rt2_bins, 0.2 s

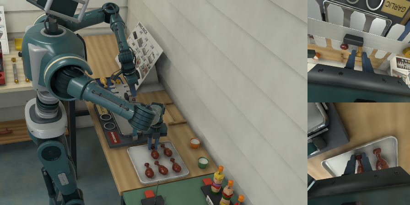R 426 -224 18, -2 -5 -100, 99 -15 -1, 20. L 399 22 171, 23 1 -97, 0 100 1, 20. Base. Camera -150 -1492 1209, 33 76 -56, 93 -34 9

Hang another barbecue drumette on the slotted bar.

0 128 128 135 128 128 128 214 118 128 128 128 114 128 216 128 128 128
